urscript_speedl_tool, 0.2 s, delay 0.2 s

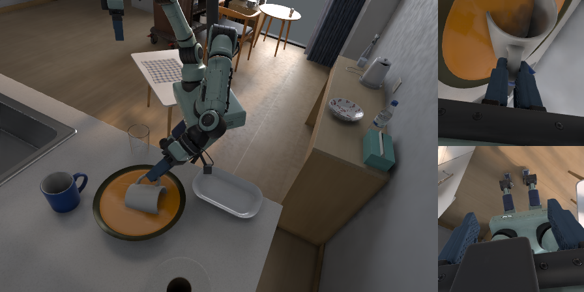R -319 431 998, 0 100 0, -34 0 94, 94. L -96 598 462, -67 63 -39, -26 -69 -67, 14. Camera 710, 11 70 71, 99 -15 0

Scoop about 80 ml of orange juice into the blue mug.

speedl(in_tool([0.000, 0.000, 0.000, 0.00, 0.00, 0.00]), a=5) # right
rq_move(0) # right
speedl(in_tool([-0.025, 0.035, -0.021, 0.07, 0.10, 0.07]), a=5) # left
rq_move(255) # left
